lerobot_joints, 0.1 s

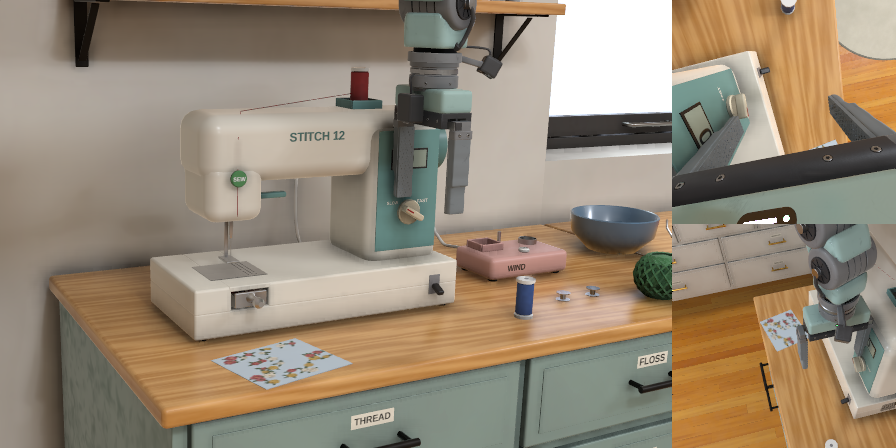R joints -21 28 0 1 0 -29 22, 745 255 176, 0 0 -100, 0 -100 0, 110. Torso joints 419. Camera 49 -743 407, 48 85 -22, 88 -48 3
{"j1.pos": -21.3, "j2.pos": 27.8, "j3.pos": -0.4, "j4.pos": 1.0, "j5.pos": -0.1, "j6.pos": -29.2, "j7.pos": 22.1, "grip.pos": 100, "t1.pos": 419.4}

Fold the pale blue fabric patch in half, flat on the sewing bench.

{"j1.pos": -21.3, "j2.pos": 27.8, "j3.pos": -0.4, "j4.pos": 1.0, "j5.pos": -0.1, "j6.pos": -29.2, "j7.pos": 22.1, "grip.pos": 64, "t1.pos": 419.4}
